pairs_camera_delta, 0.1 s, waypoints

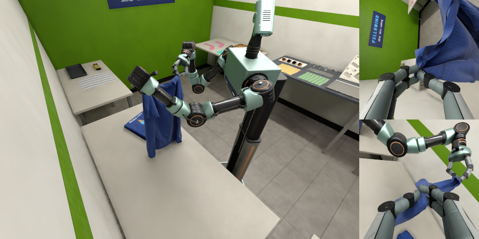R -9 -268 985, -30 88 -36, -81 -44 -40, 0, tips 0 -5 142, 12 7 144, -12 8 144. L -195 -211 876, -14 -19 97, 32 92 23, 0, tips 0 4 141, 12 -8 145, -12 -6 144. Base. Camera 1895, 0 -75 -67

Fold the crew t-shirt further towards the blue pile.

R: position x=+0 y=+0 z=+1 rotation rx=+0.2 ry=+0.1 rz=+0.2 thumb thumb_x=+0 thumb_y=+20 thumb_z=-12 index index_x=+0 index_y=-18 index_z=-9 middle middle_x=+0 middle_y=-17 middle_z=-8 | L: position x=+0 y=+0 z=+0 thumb thumb_x=+0 thumb_y=-19 thumb_z=-12 index index_x=+0 index_y=+19 index_z=-9 middle middle_x=+0 middle_y=+17 middle_z=-8 | base forward=+0 left=+0 turn_left=+0.0
